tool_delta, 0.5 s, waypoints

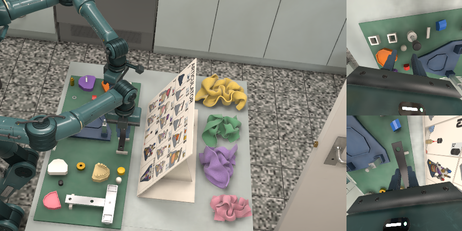R -26 1461 1194, 0 100 0, 100 0 -6, 19. L -65 1468 1402, 0 100 0, -40 0 -92, 40. Base. Camera 1543, 8 75 66, 99 -10 0

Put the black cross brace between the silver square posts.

R505480455501500466481 L500500500 B500500500
